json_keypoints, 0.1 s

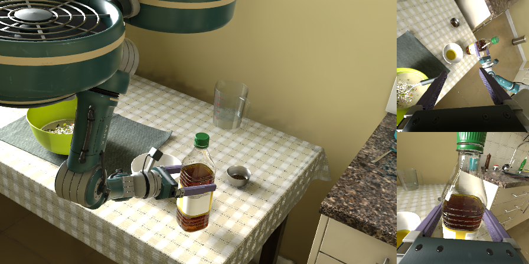R 300 -271 147, 88 -43 -17, -44 -90 0, 80. L 324 48 367, 0 -58 -82, -48 -72 50, 80. Camera -637 -774 924, 75 42 -52, 54 -84 10
{"right": {"points": [193.6, -218.6, 168.0, 321.7, -225.7, 147.4, 277.8, -315.5, 147.4]}, "left": {"points": [324.3, 117.2, 465.0, 300.0, 12.3, 392.1, 348.3, 83.9, 341.7]}}

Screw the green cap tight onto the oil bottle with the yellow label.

{"right": {"points": [194.0, -218.9, 179.3, 322.2, -226.1, 158.8, 278.1, -315.9, 158.8]}, "left": {"points": [324.2, 117.1, 464.9, 299.9, 12.2, 392.1, 348.0, 83.8, 341.5]}}
